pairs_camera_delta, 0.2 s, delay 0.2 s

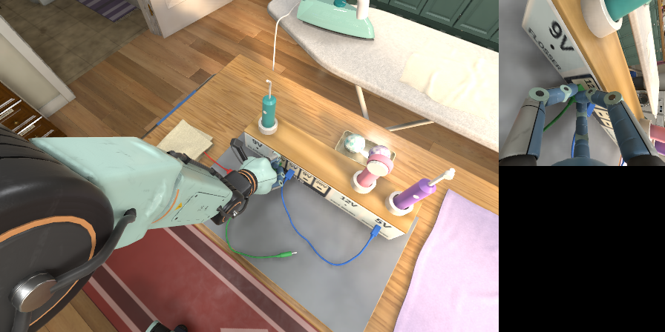R 72 -4 665, 52 -26 81, 85 9 -52, 6, tips 0 -16 145, -3 -1 137, -13 7 145. Base. Camera 661, -3 -45 -89

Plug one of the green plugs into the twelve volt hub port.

position x=+0 y=-1 z=+0 rotation rx=+0.5 ry=+0.3 rz=-0.1 grip=-6 thumb thumb_x=-1 thumb_y=+20 thumb_z=-11 index index_x=+0 index_y=-1 index_z=+0 middle middle_x=+19 middle_y=-21 middle_z=-16
